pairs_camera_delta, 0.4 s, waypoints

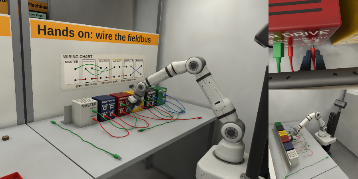R -29 145 1490, -40 77 50, 68 -12 72, 11. Base. Camera 510, 6 -98 -21

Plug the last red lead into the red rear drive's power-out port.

position x=-10 y=-3 z=+9 rotation rx=+0.1 ry=+0.0 rz=+0.1 grip=-11 | base forward=+0 left=+0 turn_left=+0.0
